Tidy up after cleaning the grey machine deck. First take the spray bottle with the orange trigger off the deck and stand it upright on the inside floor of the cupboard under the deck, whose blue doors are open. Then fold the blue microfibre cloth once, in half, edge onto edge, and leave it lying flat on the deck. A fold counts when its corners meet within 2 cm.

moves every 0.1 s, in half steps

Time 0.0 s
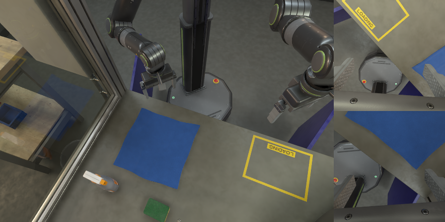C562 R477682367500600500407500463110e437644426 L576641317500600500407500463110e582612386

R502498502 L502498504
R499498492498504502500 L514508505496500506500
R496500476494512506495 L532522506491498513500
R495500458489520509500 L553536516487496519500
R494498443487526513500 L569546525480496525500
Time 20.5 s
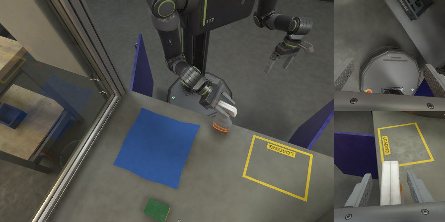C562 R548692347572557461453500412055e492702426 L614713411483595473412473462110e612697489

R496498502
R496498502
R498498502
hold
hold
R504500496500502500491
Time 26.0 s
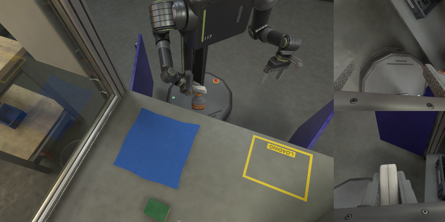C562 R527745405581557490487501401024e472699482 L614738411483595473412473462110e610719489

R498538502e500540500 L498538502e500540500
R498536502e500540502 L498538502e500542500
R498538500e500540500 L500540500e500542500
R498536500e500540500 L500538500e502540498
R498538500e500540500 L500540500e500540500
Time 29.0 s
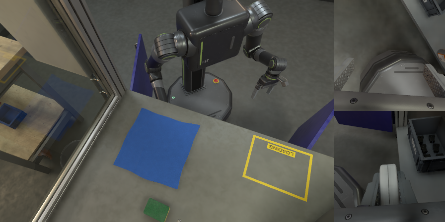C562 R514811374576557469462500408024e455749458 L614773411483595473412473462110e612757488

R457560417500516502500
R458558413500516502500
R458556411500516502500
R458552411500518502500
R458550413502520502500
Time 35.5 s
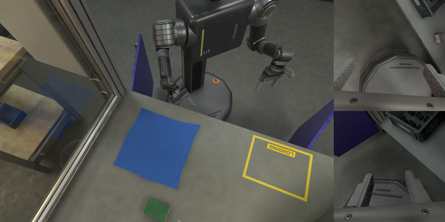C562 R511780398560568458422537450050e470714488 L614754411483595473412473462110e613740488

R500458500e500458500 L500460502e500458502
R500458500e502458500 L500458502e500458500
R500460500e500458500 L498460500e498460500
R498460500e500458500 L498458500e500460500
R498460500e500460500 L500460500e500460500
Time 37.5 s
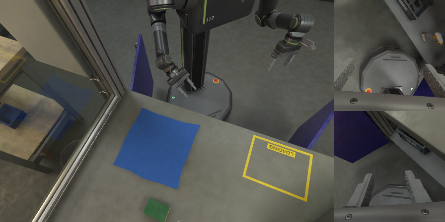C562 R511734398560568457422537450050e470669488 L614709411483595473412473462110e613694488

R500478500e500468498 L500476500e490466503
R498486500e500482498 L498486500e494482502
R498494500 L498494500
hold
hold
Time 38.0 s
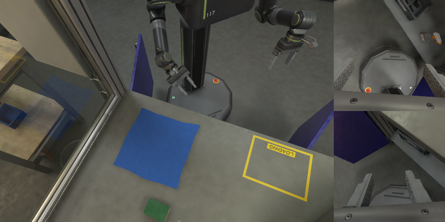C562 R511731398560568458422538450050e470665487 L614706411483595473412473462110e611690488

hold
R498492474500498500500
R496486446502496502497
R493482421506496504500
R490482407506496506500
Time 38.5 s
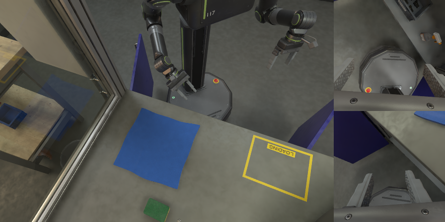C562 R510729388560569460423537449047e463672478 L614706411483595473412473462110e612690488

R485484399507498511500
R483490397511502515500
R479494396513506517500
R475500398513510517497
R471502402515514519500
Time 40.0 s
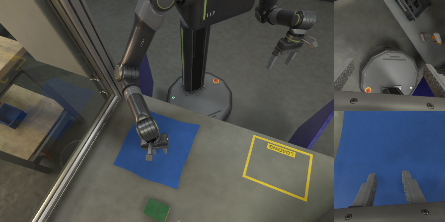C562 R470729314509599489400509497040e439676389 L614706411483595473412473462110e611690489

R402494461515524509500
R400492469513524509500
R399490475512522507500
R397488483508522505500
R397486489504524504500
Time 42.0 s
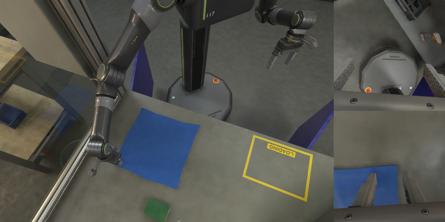C562 R419738307500600500406500534040e430661376 L614706411483595473412473462110e612690489

R502516502
hold
R500498502
hold
R502498502500500500490
R506498500
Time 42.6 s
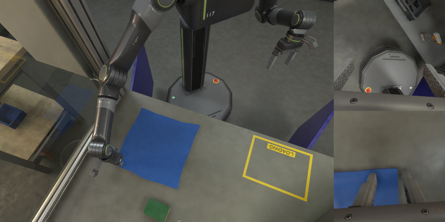C562 R419740307500600500406500534040e432662376 L614706411483595473412473462110e612690489

R508498499500500500480
R510498499
R512500499500500500470
R512500499
R510502501500500502491
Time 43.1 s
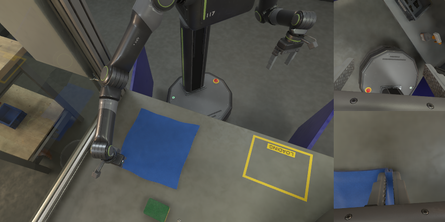C562 R422740306500600500406500534009e433663375 L614706411483595473412473462110e612690489

R510504499500500502495
R510506499500500500495
R508510501
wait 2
R502508502
hold
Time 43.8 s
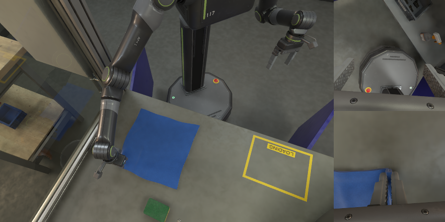C562 R423741306500600500406500534006e434663374 L614706411483595473412473462110e611690489

hold
R514486499504502500500
R529462492508502499500
R535438486510500501500
R539426489512498503500
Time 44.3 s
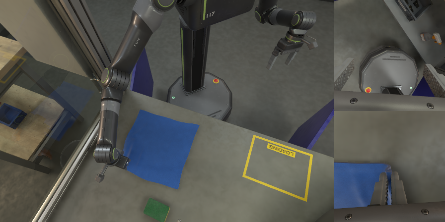C562 R429732303499600506406497534005e434662372 L614706411483595473412473462110e612690489

R547426487512500503500
R551432485510500503500
R555438482508500505500
R561444480506500504500
R566454478504500504500
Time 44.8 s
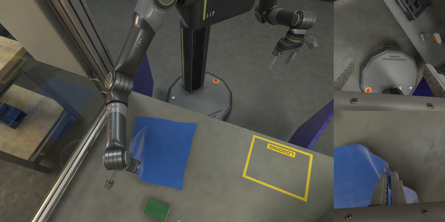C562 R444715298496599513406491534005e440659365 L614706411483595473412473462110e612690489

R572464479502500504500
R578474479502500504500
R579486481502500506500
R579500481500502506500
R575510483500500506500
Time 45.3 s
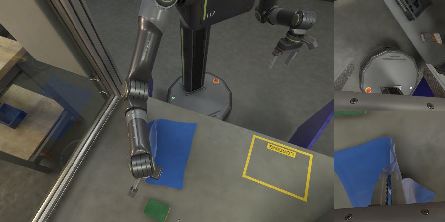C562 R465711292491599515407487535005e455662356 L614706411483595473412473462110e612690489

R561514486498500506500
R543512489496500506500
R520506493
R506502500
hold
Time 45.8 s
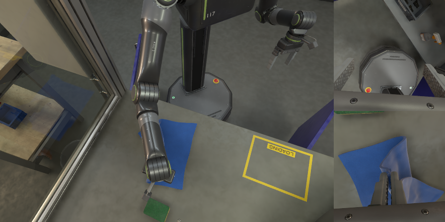C562 R473714289488598513407484535005e465663354 L614706411483595473412473462110e611690489

hold
hold
hold
hold
R500496504
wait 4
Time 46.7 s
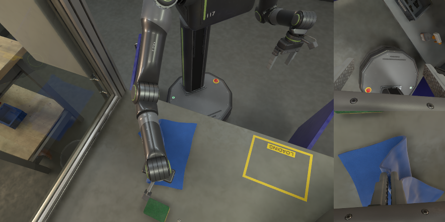C562 R473714289488598513407484535005e465663354 L614706411483595473412473462110e611690489

R518500493500494502500
R535504482498490504500
R550512475496488506500
R552520475494486506500
R548532479493488508500
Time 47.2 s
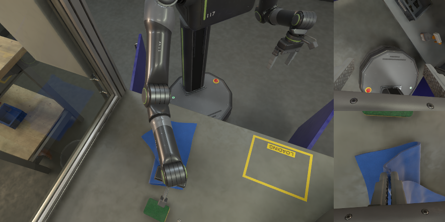C562 R484718284483598509405481526005e475662351 L614706411483595473412473462110e611690489

R537540484493492508500
R527536492493494508500
R516526497496496506500
R508512501
R502502502
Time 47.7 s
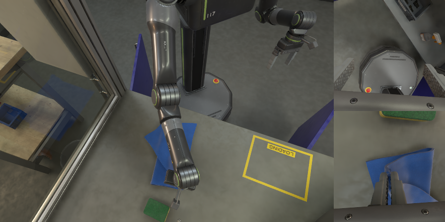C562 R489726281478597505405478523005e484662350 L614706411483595473412473462110e611690489

R500498502498500500500
hold
hold
R500508500498498506500
R502518500495496512500
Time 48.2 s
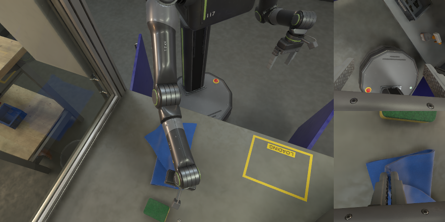C562 R489727281475597503406475523005e485662350 L614706411483595473412473462110e611690489

R502522500495494516500
R502522500495494516500
R502522500493494516500
R500520500493494516500
R500516500495496514500
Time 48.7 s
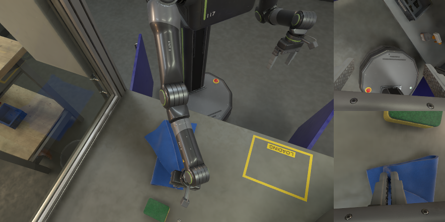C562 R489734280462592497409463519004e492663351 L614706411483595473412473462110e611690489

R502510502497496510517
R500504502498498506500
hold
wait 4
R500498504
hold
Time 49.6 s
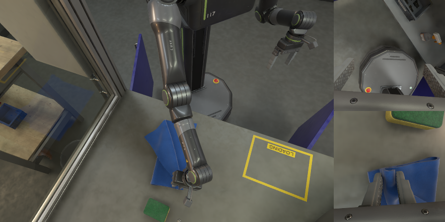C562 R490735280458591495410460519021e494662350 L614706411483595473412473462110e611690489

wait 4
R498496504
hold
R498498504
hold
hold
R514476501500500502508
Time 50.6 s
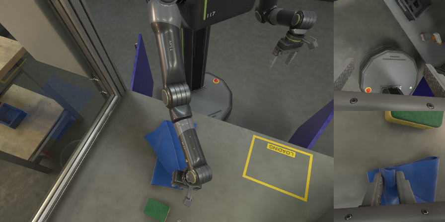C562 R490735280458591495410460519021e494662351 L614706411483595473412473462110e611690489

R522456499500500500518
R505444510502496498500
R478448529508490495500
R459472549513484491500
R448496565517478489500
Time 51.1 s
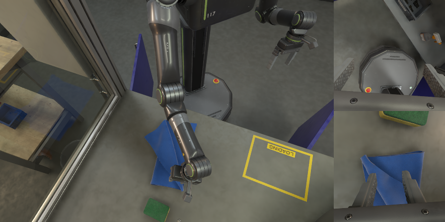C562 R488724285462592497408463510039e485670357 L614706411483595473412473462110e611690489

R447506575517474487500
R449506577517472487500
R448504581517472489500
R450502581517472489500
R453500579517472489500
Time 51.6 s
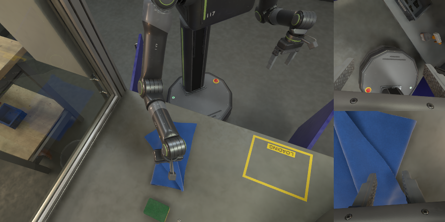C562 R475725306473596502405474481039e464679373 L614706411483595473412473462110e612690489

R455500579517472489500
R454500581517472489500
R456500581517474489500
R459498577517474491500
R463498570517476493500
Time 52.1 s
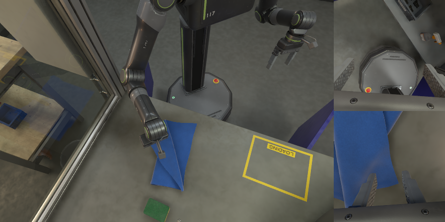C562 R463725328481598511412488454039e444679388 L614706411483595473412473462110e612690489

R472498554512482495500
R481496539508488495500
R491498521
R497498508502498500500
hold
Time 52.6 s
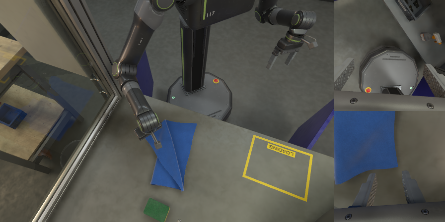C562 R458725336483597516417494444039e437677394 L614706411483595473412473462110e612690489

hold
hold
hold
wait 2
R502500500
hold
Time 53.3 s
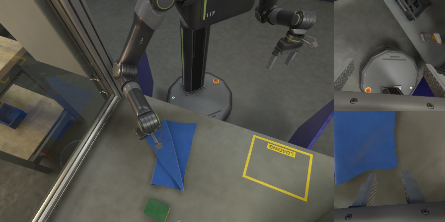C562 R458725336482597516417494444039e438677394 L614706411483595473412473462110e612690489

R500498502
hold
R494510506498498496500
R485534509497494490500
R481548513497492488500
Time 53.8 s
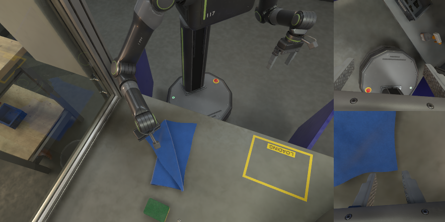C562 R456730337487598514419498442039e436676396 L614706411483595473412473462110e612690489

R483548513497492490500
R489542509496494494500
R496538504498498496500
R500526502
R502510502
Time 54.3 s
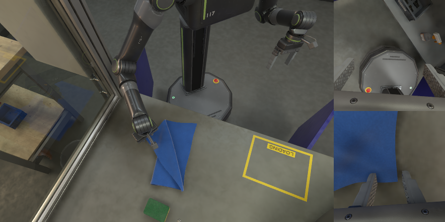C562 R454740339491599513420501439039e436678400 L614706411483595473412473462110e612690489

hold
R500498502
hold
R502498502500500500491
R506498504
R507498509500500500480
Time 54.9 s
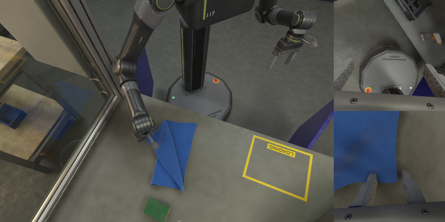C562 R455740339491599513421501439039e436678400 L614706411483595473412473462110e612690489

R509498511
R509500509500500500473
R507500509
R507502509500500502495
R507506509500500502495
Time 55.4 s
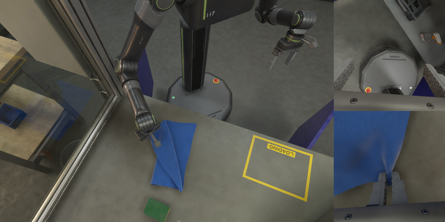C562 R457740341490599513421500439008e437679402 L614706411483595473412473462110e612690489

R508506507
R504506506
hold
hold
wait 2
R512482505498508502500
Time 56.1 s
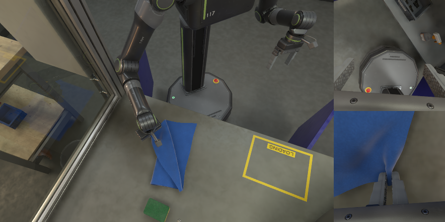C562 R458740341490599513421500439008e438680403 L614706411483595473412473462110e612690488

R526454508496514506500
R536434506491518509500
R540426507487520509500
R538432507482520505500
R536442504478518501500
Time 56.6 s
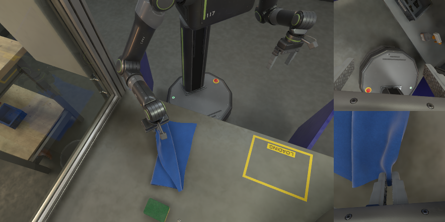C562 R467724343486599504412489454008e439681403 L614706411483595473412473462110e612690488

R536452502476518498500
R536458502474516496500
R538464505474516494500
R540470507476516494500
R542474507476518492500
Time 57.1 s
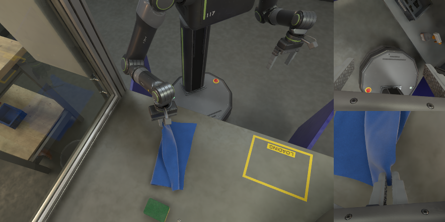C562 R477713343488598483405484472008e444685409 L614706411483595473412473462110e612690489

R542478509478520493500
R541486513482522493500
R543494517485524491500
R545504519490528493500
R549512521496528494500
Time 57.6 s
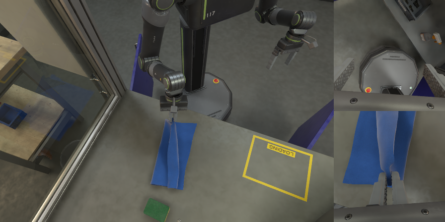C562 R489711347490595470401488497008e464693420 L614706411483595473412473462110e612690488

R557524518502528496500
R563534514508528499500
R567546515516524499500
R561552514520518501500
R541548511518512503500
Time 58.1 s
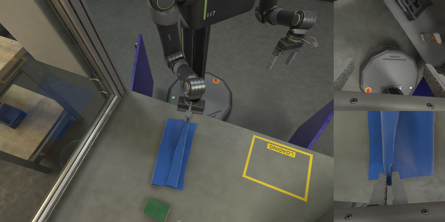C562 R506721351485597483403488519007e493695424 L614706411483595473412473462110e612690488

R524536508514508503500
R510518505
R502504502
R498500502500500500500
hold
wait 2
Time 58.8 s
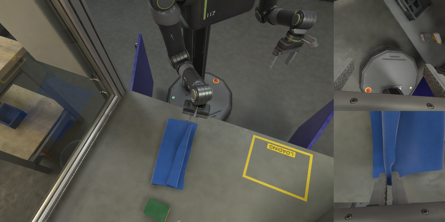C562 R509727352483598490404485522007e496694423 L614706411483595473412473462110e612690489

R502514504506504504500
R506528506513506511500
R508530507515506515500
R506526506513506515500
R504522506511504515500
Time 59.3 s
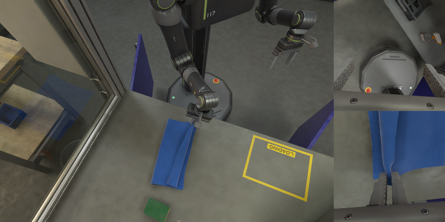C562 R511733353473596501407474525007e500694419 L614706411483595473412473462110e612690489

R502516504507502513515
R500508502503500508500
hold
R498498502500500500500
hold
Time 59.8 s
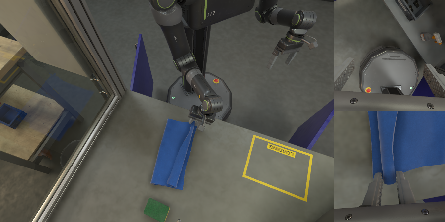C562 R511735353467594505409466524022e503693418 L614706411483595473412473462110e611690489

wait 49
R498500500
hold
hold
hold
R510492497501502490503
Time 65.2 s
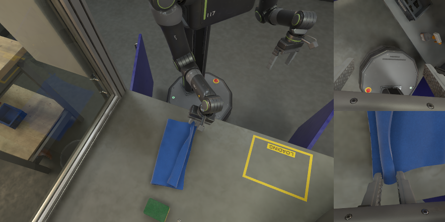C562 R511735353468594505409467524022e502693418 L614706411483595473412473462110e612690489

R522482493501502480512
R522464493498502474500
R516452497494502470526
R508448503488504469500
R500450506484506473518
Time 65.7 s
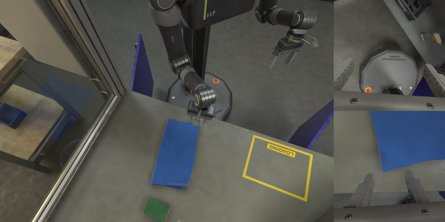C562 R516724352493600499404494528056e497694416 L614706411483595473412473462110e612690489

R495460508480510477500
R493470510475514478523
R493474514475518480500
R491476517477518480518
R489476517477518480500
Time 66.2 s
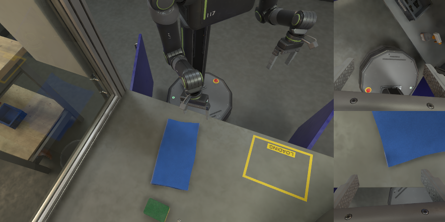C562 R514716355511597477411520540098e491694429 L614706411483595473412473462110e612690489

R487474517477520480500
R487474517481520481500
R489476517483518483500
R489480513487514485500
R491484509491510489500
